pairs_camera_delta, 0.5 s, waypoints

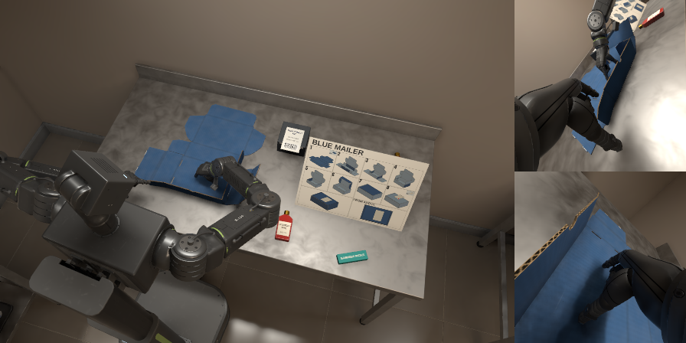R -209 38 1628, 0 50 87, -89 -40 23, 61, tips 13 -10 103, 13 89 104, 5 36 62, -8 34 55, -18 33 50. L -454 67 1516, 20 38 90, -83 56 -5, 59, tips 13 10 103, 13 -88 104, 5 -36 62, -9 -33 56, -18 -33 50. Base. Camera 1444, 0 -50 -87

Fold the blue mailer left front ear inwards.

R: position x=-1 y=+5 z=+10 grip=-1 thumb thumb_x=+0 thumb_y=+0 thumb_z=+0 index index_x=+0 index_y=+0 index_z=+1 middle middle_x=+0 middle_y=+0 middle_z=+0 little little_x=+0 little_y=+0 little_z=-1 | L: position x=+0 y=+0 z=+0 grip=+1 thumb thumb_x=+0 thumb_y=+0 thumb_z=+1 index index_x=+0 index_y=-1 index_z=+0 middle middle_x=+0 middle_y=+0 middle_z=+0 ring ring_x=+0 ring_y=+0 ring_z=+0 little little_x=-1 little_y=+0 little_z=+0 | base forward=+0 left=+0 turn_left=+0.0
